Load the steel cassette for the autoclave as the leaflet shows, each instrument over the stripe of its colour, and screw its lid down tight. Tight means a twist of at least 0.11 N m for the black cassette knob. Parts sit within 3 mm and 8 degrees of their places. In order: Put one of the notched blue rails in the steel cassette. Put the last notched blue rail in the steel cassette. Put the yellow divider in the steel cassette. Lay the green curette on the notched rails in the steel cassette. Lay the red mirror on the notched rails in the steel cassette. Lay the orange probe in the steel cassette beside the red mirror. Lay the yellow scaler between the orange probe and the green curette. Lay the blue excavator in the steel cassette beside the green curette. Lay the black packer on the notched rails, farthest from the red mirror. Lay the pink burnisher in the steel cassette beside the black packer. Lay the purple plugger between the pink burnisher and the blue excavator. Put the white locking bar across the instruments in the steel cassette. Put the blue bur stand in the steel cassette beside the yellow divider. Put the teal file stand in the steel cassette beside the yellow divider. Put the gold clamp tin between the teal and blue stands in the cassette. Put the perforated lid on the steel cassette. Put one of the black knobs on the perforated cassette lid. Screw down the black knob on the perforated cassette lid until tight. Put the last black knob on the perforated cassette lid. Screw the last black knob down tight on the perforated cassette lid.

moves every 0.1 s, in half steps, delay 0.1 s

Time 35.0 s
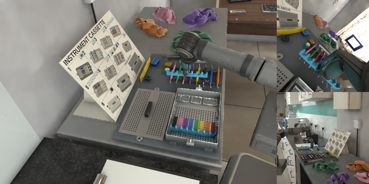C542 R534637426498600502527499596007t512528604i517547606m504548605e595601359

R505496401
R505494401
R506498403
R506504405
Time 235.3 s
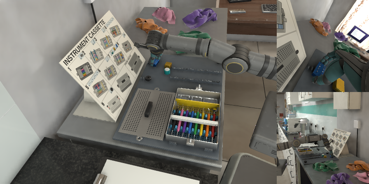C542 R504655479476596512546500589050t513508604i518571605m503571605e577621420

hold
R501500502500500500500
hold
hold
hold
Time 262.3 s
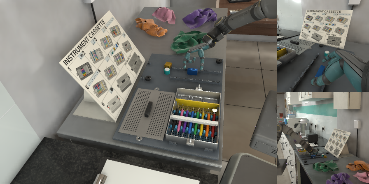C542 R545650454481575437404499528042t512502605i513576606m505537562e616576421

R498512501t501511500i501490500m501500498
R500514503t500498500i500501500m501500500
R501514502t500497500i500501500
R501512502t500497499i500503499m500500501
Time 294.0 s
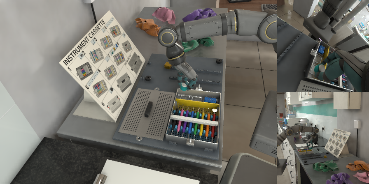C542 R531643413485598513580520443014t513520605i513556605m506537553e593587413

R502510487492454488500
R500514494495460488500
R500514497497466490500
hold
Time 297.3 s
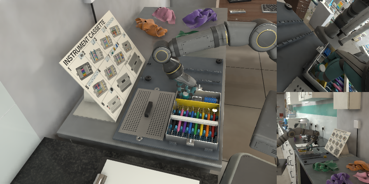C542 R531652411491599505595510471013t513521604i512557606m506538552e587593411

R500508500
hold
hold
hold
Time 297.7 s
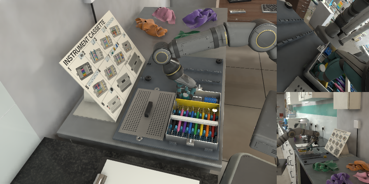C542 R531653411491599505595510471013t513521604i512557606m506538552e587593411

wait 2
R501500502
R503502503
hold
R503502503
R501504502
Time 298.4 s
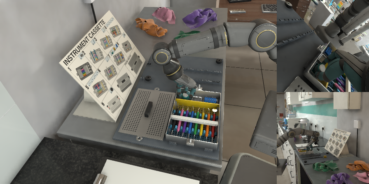C542 R531654411491599505595510471014t513521604i512556606m506538552e587593411

R501504502
R501498502
hold
hold
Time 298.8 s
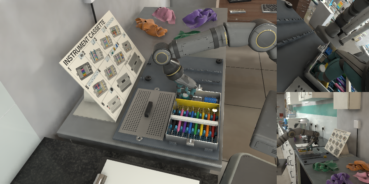C542 R531654411491599505595510471014t513521604i512556605m506538552e587593411

hold
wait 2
Rt500507499i501493499
Rt500502500i500498500
Rt500499500i500501500
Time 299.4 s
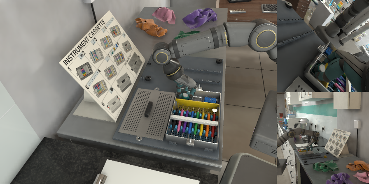C542 R531654411491599505595510471014t513520604i512556606m506538552e587593411

Rt500499500i500501500
Rt500498500i500502500
hold
hold
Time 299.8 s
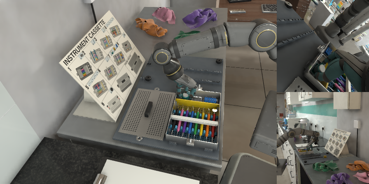C542 R531654411491599505595510471017t513519604i512558606m506538552e587593411

hold
Rt500498500
hold
hold
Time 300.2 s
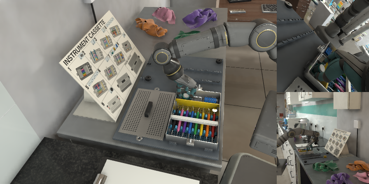C542 R532654411491599505595510471017t513519604i512559606m506538552e587593411

Rt500497500
hold
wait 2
R501498502
R501494502t501496500
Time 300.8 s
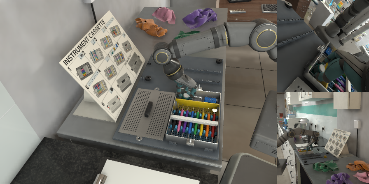C542 R532654411491599505595510471017t513519604i512559606m506538552e587593411

R503488500
R503480500
R503474500t500501500i500501500m500499502
R501468502t499503500i500501499m500499505
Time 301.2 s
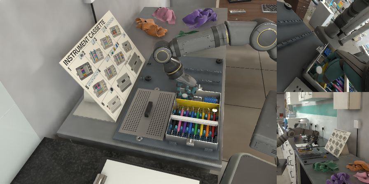C542 R532651411491599505595510471021t514515604i512559606m506538552e588593411

R501468502
R501472502m500500505
R501482502m499500505
Rt500501500
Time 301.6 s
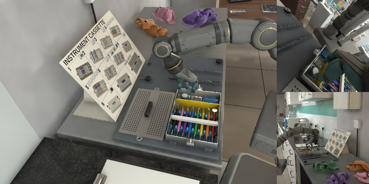C542 R532646411491599505595510471018t513518604i512560605m506537558e588592411

hold
Rm500500502
hold
Rt500498500i500502500
R500496503500504503500t500497500
R501492504501512507500
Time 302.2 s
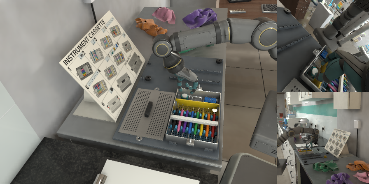C542 R532646411491599505595510471018t513518604i512561605m505537562e588592411

R503488510499524511500
R505486515499536514500
R503486521499542514500
R502490527499546514500
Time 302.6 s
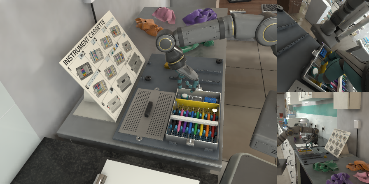C542 R532644412486599507589516457021t513516604i512562605m505537562e591589412

R500492531499546514500
R502494533497546515500
R501496536498546513500
R501498538496546511500
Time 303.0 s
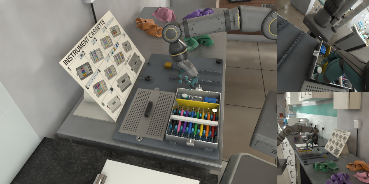C542 R532643417480597511572522435021t513516604i512562605m505537562e597585414

R498498544496546508500
R497498549495548507500
R497498552494548505500
R496498554493548504500
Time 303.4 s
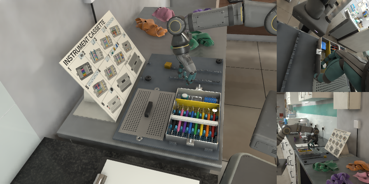C542 R531643425479597515550524417021t513516604i512562605m505537562e600583416

R496498554494546505500
R496498554494546505500
R494500558491546505500
R490502566488546505500
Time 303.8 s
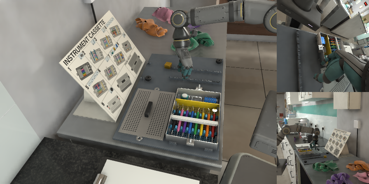C542 R530642434481597517525521405021t513516604i512562605m505537562e602583420

R487502571485546505500
R487502571485546505500
R487502571485546505500
R486502570485546505500
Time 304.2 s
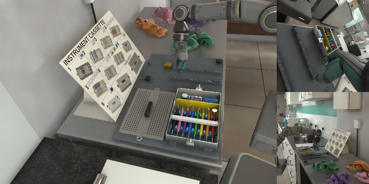C542 R528643446483598514498513401021t513516604i512562605m505537562e602586425

R481506574483544504500
R476510580481544506500
R469516584480542507500
R466520584480540507500
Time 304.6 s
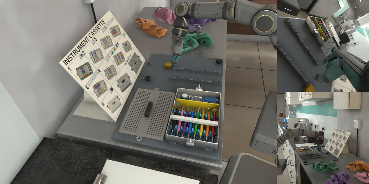C542 R525644458483598508472503404021t513516604i512562605m505537562e600591432

R470526567484532506500
R478530545488520502500
R487524524
hold
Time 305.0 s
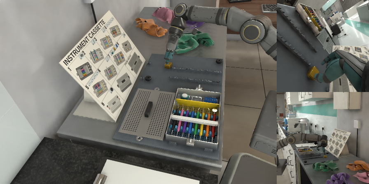C542 R520649469482598502456493411021t513516604i512562605m505537562e597603439

R498506504
hold
hold
hold
hold
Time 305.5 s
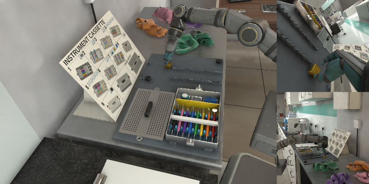C542 R519650470482598501455493411021t513516604i512562605m505537562e596606441

R501502502
R500506503
R501508504
R501510504
R501510502
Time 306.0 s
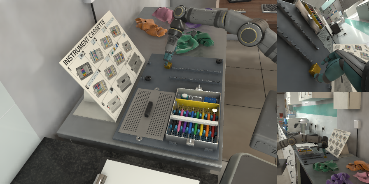C542 R519651470482598501455493411021t513516604i512562605m505537562e596607441

R501512502
R500510500
R500510500
R500510500
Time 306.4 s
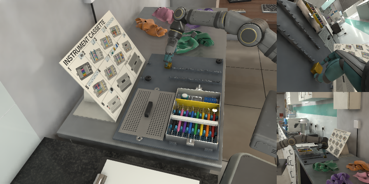C542 R519653470482598501455493411021t513516604i512562605m505537562e596607441

R500512500
R501512502
R501512502
hold
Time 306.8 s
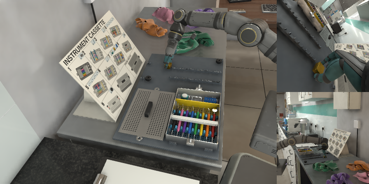C542 R519655470482598501455493411021t513516604i512562605m505537562e596607441

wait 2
Rt500501500i500499500
Rt500505500i500496500
hold
Ri500495500
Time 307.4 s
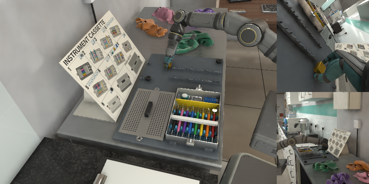C542 R519656470482598501455493411019t513517604i512561605m505537562e596608441

Rt500499500i500499500
Rt500503499i501496499m500500499
Rt500508498i501492498m500500497
Rt501509498i501491498
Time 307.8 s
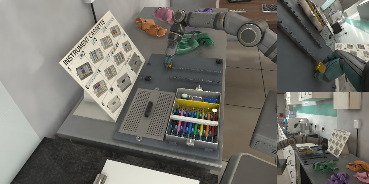C542 R519656470482598501455493411016t513519604i513559605m505537562e596608441

Rt501509499m500500497
Rm500500497
hold
Rm500500497
hold
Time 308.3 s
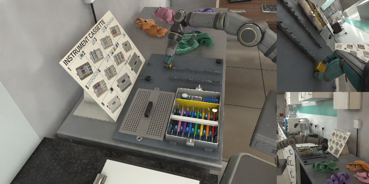C542 R519656470482598501455493411015t513520604i513558605m505537557e596608441

hold
Rm500500498
hold
R499500498
Rm500501498
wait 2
